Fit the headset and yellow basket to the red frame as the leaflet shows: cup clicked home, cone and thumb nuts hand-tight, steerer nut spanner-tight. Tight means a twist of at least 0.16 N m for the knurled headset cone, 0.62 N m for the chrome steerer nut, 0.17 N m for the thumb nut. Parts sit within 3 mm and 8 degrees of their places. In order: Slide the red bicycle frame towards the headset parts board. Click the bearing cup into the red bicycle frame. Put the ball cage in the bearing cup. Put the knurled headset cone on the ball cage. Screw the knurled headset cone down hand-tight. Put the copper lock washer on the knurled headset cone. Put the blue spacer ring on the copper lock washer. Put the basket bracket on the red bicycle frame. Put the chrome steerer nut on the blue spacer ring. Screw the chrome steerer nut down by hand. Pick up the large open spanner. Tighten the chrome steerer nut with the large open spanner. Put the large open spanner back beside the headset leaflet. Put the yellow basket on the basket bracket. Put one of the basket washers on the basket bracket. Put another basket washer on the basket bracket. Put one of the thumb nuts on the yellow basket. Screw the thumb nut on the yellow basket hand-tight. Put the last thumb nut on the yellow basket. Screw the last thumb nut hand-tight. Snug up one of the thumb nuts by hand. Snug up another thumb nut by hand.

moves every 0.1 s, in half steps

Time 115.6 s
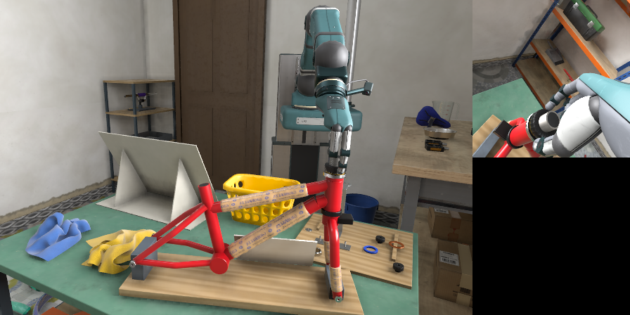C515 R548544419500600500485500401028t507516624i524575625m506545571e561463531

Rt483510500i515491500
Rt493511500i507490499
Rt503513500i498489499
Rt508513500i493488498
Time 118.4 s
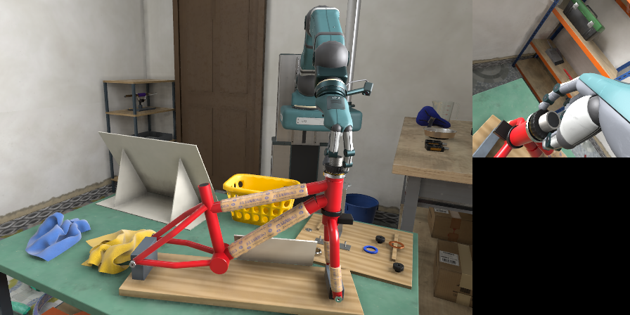C515 R548544419500600500485500401016t500524625i530566625m506545571e561464531

Rt515508498i490493497
Rt515509498i490492498
Rt514511497i491491497
Rt512513497i493490497
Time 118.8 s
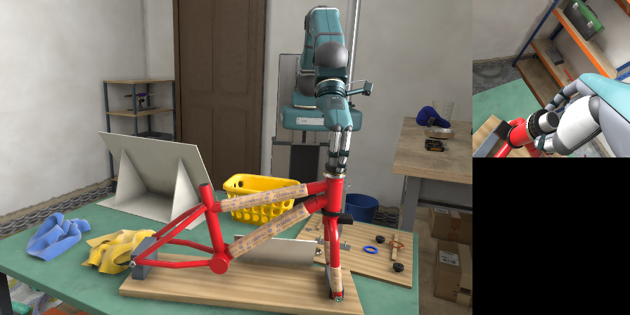C515 R548544419500600500485500401023t512519624i518571625m506545571e561464531

Rt510514497
Rt504499500i497503500
Rt503496500i499505500
Rt499496500i501505500
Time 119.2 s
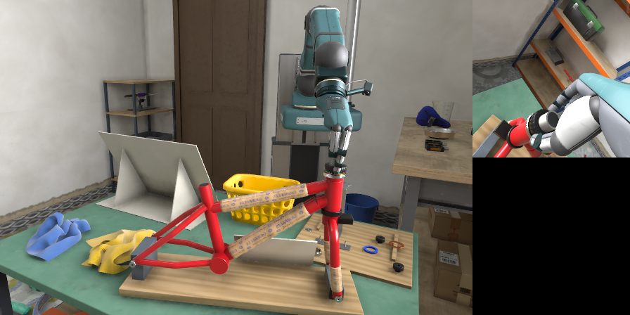C515 R548544419500600500485500401027t517517624i514575625m506545571e561463531

Rt491498500i508502500
Rt483503500i516497500
Rt479508500i519492500
Rt485510500i514491500
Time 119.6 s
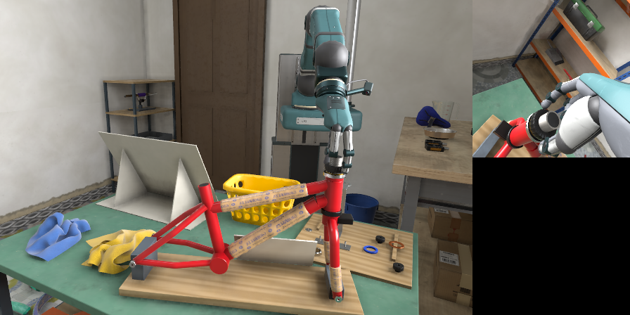C515 R548544419500600500485500401023t498519625i532571625m506545571e561464531

Rt495511500i505490500
Rt505513499i497488498
Rt509513499i493487497
Rt511509500i494491498
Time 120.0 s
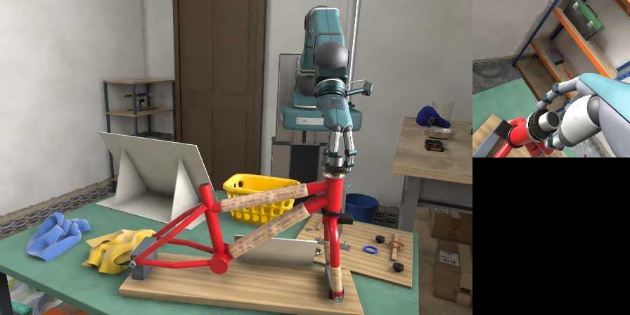C515 R548544419500600500485500401012t496527624i534564625m506545571e561464531

Rt511508500i493492498
Rt512507500i492493498
R500500500t513508499i491493497
Rt514508498i490493497
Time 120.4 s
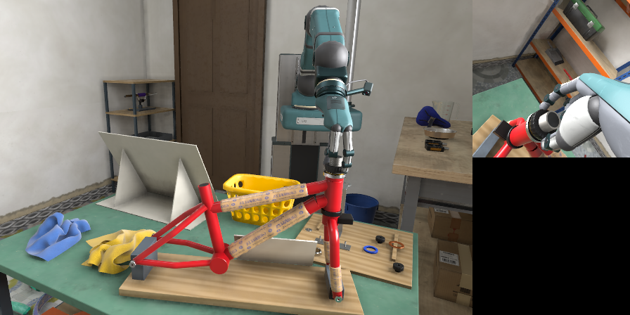C515 R548544419500600500485500401018t502523625i528568625m506545571e561463531

Rt515509498i490492497
Rt515511497i491491497
Rt513512497i492489497
Rt510513497
